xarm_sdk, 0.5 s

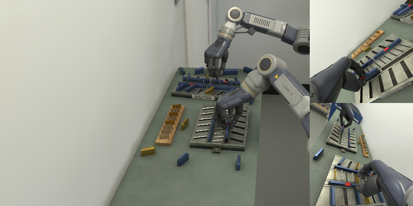R 508 -239 68, 4 7 -100, 47 88 8, 21, tips 15 29 125, 24 64 126, 6 64 125, -10 40 66, -21 40 59. L 431 132 54, 7 8 -99, -100 -4 -7, 5, tips 15 -36 124, 23 -56 126, 7 -56 125, -10 -43 55, -22 -42 50. Base. Camera 305 1344 759, 26 -85 -45, -97 -25 -8
right.set_servo_cartesian([508.1, -239.1, 67.7, 175.4, 0.4, 151.8])
right.set_gripper_position(182)
right.move_thumb(14.7, 28.7, 124.6)
right.move_index(24.2, 64.1, 125.6)
right.move_middle(6.5, 64.4, 125.2)
right.move_ring(-10.2, 40.0, 66.0)
right.move_little(-21.4, 39.5, 59.1)
left.set_servo_cartesian([431.4, 131.8, 53.5, -176.1, 4.3, -87.5])
left.set_gripper_position(44)
left.move_thumb(15.0, -36.1, 124.2)
left.move_index(23.5, -56.0, 125.5)
left.move_middle(6.6, -56.2, 125.3)
left.move_ring(-10.0, -43.4, 55.5)
left.move_little(-22.0, -41.8, 50.5)
base.move(0.0, 0.0, 0.0)

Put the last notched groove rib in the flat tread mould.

right.set_servo_cartesian([515.7, -321.3, 64.9, 175.6, 0.4, 172.7])
right.set_gripper_position(180)
right.move_thumb(14.4, 29.0, 124.6)
right.move_index(24.2, 64.2, 125.6)
right.move_middle(6.5, 64.0, 125.8)
right.move_ring(-10.3, 40.3, 65.5)
right.move_little(-21.1, 39.6, 59.1)
left.set_servo_cartesian([431.7, 132.2, 53.6, -176.1, 4.2, -87.6])
left.set_gripper_position(0)
left.move_thumb(16.0, -47.8, 120.3)
left.move_index(23.0, -50.1, 123.4)
left.move_middle(5.8, -50.7, 122.5)
left.move_ring(-10.1, -43.7, 55.3)
left.move_little(-21.6, -41.8, 50.4)
base.move(-0.1, 0.0, 0.0)
